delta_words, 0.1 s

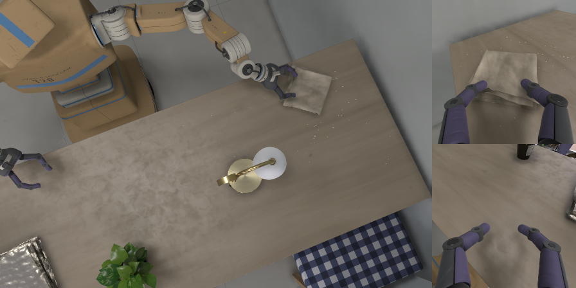R -592 1101 75, 62 70 -36, -51 0 -86, 50, tips 0 -33 146, 0 33 146. L 288 1143 417, 84 54 -7, -11 5 -99, 60, tips 0 38 146, 0 -38 146. Camera 1937, 0 99 17, 100 0 0

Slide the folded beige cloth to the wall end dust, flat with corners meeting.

R right 0 tipaway 0 open 1t500500500i500500500 L left 5 up 2 away 7 cw 9 tipleft 4 open 1t500500500i500500500
